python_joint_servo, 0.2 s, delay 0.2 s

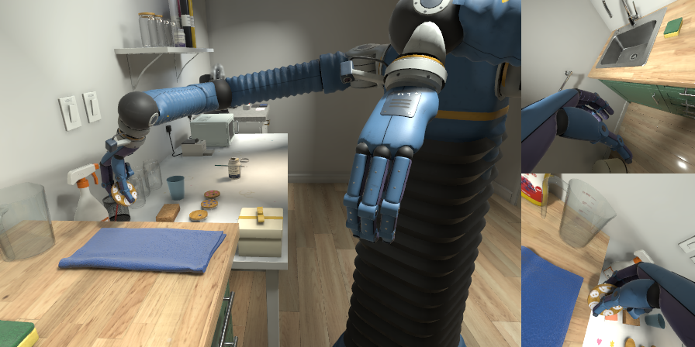R joints 75 51 -74 91 -130 100 -81, 806 -418 248, -5 10 -99, 44 -89 -11, 14, tips 15 29 145, 24 58 142, 7 59 142, -9 36 57. L joints 98 50 -90 117 65 -89 82, 680 200 393, -7 -2 -100, -96 -26 7, 70, tips 15 1 143, 23 -84 142, 6 -84 142, -11 -85 138. Torso joints 442. Camera 1016 381 585, -60 -72 -36, -76 65 -3
right.servo_j([1.312, 0.885, -1.300, 1.592, -2.271, 1.739, -1.418])
right.gripper.move(0.014)
right.move_thumb(0.015, 0.029, 0.145)
right.move_index(0.024, 0.058, 0.142)
right.move_middle(0.007, 0.059, 0.142)
right.move_ring(-0.009, 0.036, 0.057)
left.servo_j([1.713, 0.871, -1.563, 2.043, 1.127, -1.548, 1.430])
left.gripper.move(0.070)
left.move_thumb(0.015, 0.001, 0.143)
left.move_index(0.023, -0.084, 0.142)
left.move_middle(0.006, -0.084, 0.142)
left.move_ring(-0.011, -0.085, 0.138)
torso.move(0.442)

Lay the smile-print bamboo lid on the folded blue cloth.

right.servo_j([1.327, 0.720, -1.330, 1.480, -2.303, 1.732, -1.407])
right.gripper.move(0.000)
right.move_thumb(0.016, 0.046, 0.144)
right.move_index(0.022, 0.049, 0.138)
right.move_middle(0.006, 0.051, 0.139)
left.servo_j([1.713, 0.872, -1.562, 2.045, 1.127, -1.548, 1.430])
left.move_ring(-0.010, -0.085, 0.138)
